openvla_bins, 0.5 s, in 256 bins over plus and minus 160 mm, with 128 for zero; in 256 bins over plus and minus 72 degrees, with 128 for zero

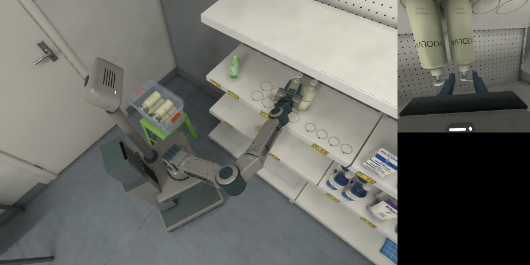R 464 -229 1010, 52 -73 45, -86 -42 30, 41. Base. Camera 1890, -9 -46 -88

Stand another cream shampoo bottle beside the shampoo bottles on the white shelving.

33 134 154 103 114 112 95 128 128 128
